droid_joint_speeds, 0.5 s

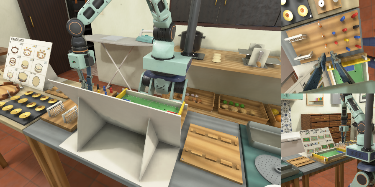R joints 3 37 -33 102 27 49 42, 467 -230 932, 0 1 -100, -100 1 0, 20. Torso joints 379. Base. Camera 960 274 1296, -79 -36 -50, -42 91 1

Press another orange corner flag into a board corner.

[0.14, 0.18, 0.06, -0.07, 0.11, -0.09, -0.15, 0.86, 0.000, 0.000, 0.000, 0.000]
